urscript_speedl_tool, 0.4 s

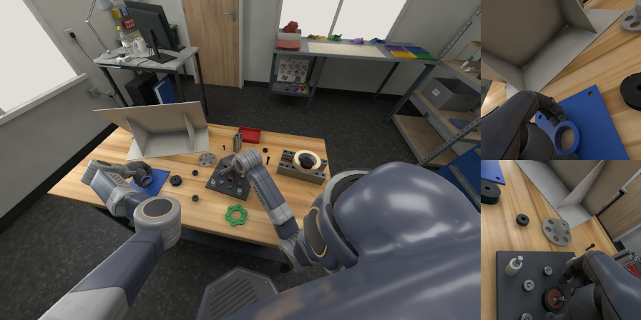R -44 599 419, 0 100 0, -50 0 87, 29, tips 15 16 125, 15 76 126, 6 43 74, -10 40 66, -21 39 60. L -419 615 406, 0 100 0, 3 0 -100, 45, tips 16 -15 124, 24 -74 125, 7 -75 125, -10 -43 56, -22 -42 51. Base. Head -30 50. Camera 1437, 0 76 65, 100 0 0

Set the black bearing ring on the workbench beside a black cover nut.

speedl(in_tool([0.002, 0.001, 0.017, 0.00, 0.00, 0.00]), a=5) # right
rq_move(237) # right
set_thumb([0.000, 0.019, 0.000]) # right
set_index([0.000, -0.026, 0.000]) # right
set_middle([0.000, 0.000, 0.000]) # right
set_ring([0.000, 0.000, 0.000]) # right
set_little([0.000, 0.000, 0.000]) # right
speedl(in_tool([0.000, 0.000, 0.000, 0.00, 0.00, 0.00]), a=5) # left
rq_move(176) # left
set_thumb([0.000, 0.000, 0.000]) # left
set_index([-0.001, 0.001, -0.003]) # left
set_middle([0.000, 0.000, 0.000]) # left
set_ring([0.000, 0.000, 0.000]) # left
set_little([0.000, 0.000, 0.000]) # left
set_base([0.000, 0.000, 0.000])
set_head([0.00, 0.00])
